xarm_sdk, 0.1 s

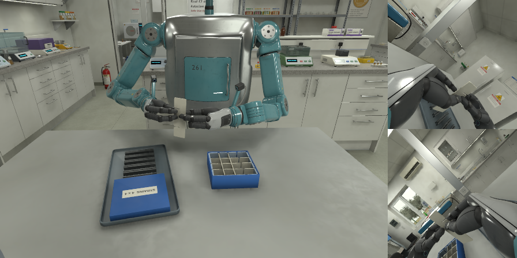R 488 -81 182, 35 94 0, 94 -35 1, 0, tips 15 39 124, 21 52 126, 4 53 125. L 497 -47 180, -17 -98 3, -98 17 6, 4, tips 15 -33 125, 16 -60 126, 6 -44 74. Base. Camera 1146 47 438, -90 -9 -42, -10 99 0
right.set_servo_cartesian([488.4, -80.7, 182.2, 78.8, -89.5, 170.5])
right.set_gripper_position(0)
right.move_thumb(14.6, 39.1, 124.4)
right.move_index(21.1, 51.7, 125.7)
right.move_middle(3.6, 52.8, 125.1)
left.set_servo_cartesian([497.2, -46.6, 180.1, 62.1, -85.9, 17.9])
left.set_gripper_position(38)
left.move_thumb(15.2, -32.9, 124.7)
left.move_index(15.9, -60.4, 125.8)
left.move_middle(6.4, -43.9, 74.3)
base.move(0.0, 0.0, 0.0)

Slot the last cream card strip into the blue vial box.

right.set_servo_cartesian([488.2, -80.8, 182.0, 77.1, -89.5, 172.2])
right.set_gripper_position(2)
right.move_thumb(15.0, 46.1, 122.4)
right.move_index(20.3, 47.5, 124.5)
right.move_middle(3.8, 50.3, 123.8)
left.set_servo_cartesian([497.0, -46.7, 180.0, 62.5, -85.9, 17.5])
left.set_gripper_position(28)
left.move_thumb(15.1, -35.8, 124.7)
left.move_index(15.9, -57.4, 125.8)
left.move_middle(6.4, -43.4, 74.1)
base.move(-0.1, -0.2, 0.0)
